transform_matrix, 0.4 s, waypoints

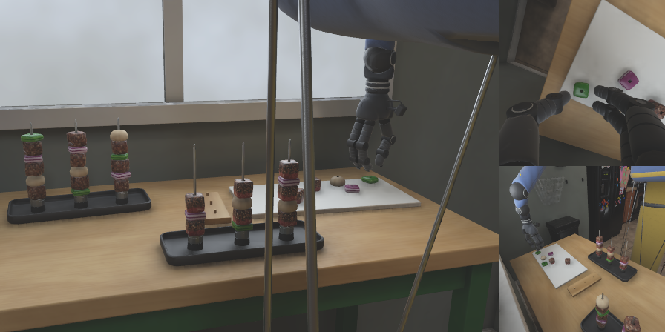R 872 -480 71, -1 0 -100, -25 97 0, 40, tips 0 -32 177, 15 30 178, -15 31 178. Camera -246 346 414, 89 -38 -26, -39 -92 2
matrix: -0.968 -0.251 -0.005 0.872 -0.251 0.968 0.003 -0.480 0.004 0.004 -1.000 0.071; gripper: 0.040; thumb: 0.000 -0.032 0.177; index: 0.015 0.030 0.178; middle: -0.015 0.031 0.178

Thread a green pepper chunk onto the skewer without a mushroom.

matrix: -0.980 -0.199 -0.001 0.873 -0.199 0.980 0.000 -0.479 0.001 0.001 -1.000 0.035; middle: -0.015 0.030 0.178
